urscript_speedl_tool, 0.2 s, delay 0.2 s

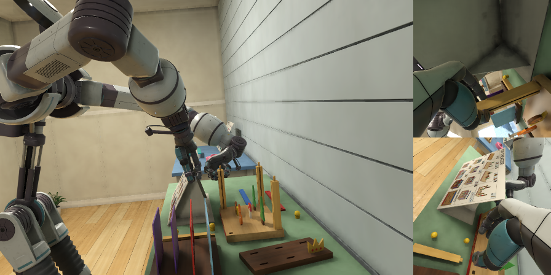R -75 265 1155, 16 97 -17, 18 14 97, 43, tips 22 26 154, 30 90 155, 5 90 155. L 29 320 1377, 8 29 -95, 100 -1 8, 19, tips 21 -37 153, 30 -76 154, 6 -77 154. Base. Camera 1252, -1 11 99, 100 9 0

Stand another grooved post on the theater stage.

speedl(in_tool([0.138, -0.035, 0.056, -0.22, -0.17, -0.23]), a=5) # right
rq_move(187) # right
set_thumb([0.001, 0.004, 0.000]) # right
set_index([0.000, 0.000, 0.000]) # right
set_middle([0.000, 0.000, 0.000]) # right
speedl(in_tool([0.002, 0.000, -0.006, 0.00, 0.00, 0.00]), a=5) # left
rq_move(207) # left
set_thumb([0.003, 0.005, 0.002]) # left
set_index([-0.003, -0.005, 0.001]) # left
set_middle([0.000, -0.006, 0.001]) # left
set_base([0.000, 0.000, 0.00])
